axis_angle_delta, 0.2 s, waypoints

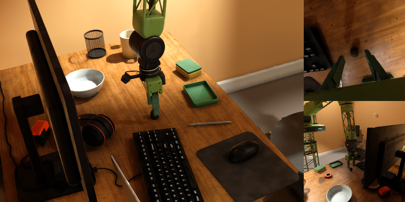R 832 82 40, 0 0 -100, -9 -100 0, 56. Base. Camera 1199 1257 930, -24 -78 -57, -93 35 -9

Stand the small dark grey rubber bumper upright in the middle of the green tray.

position: 0.0 0.0 -2.0
base: 0.0 0.0 0.0
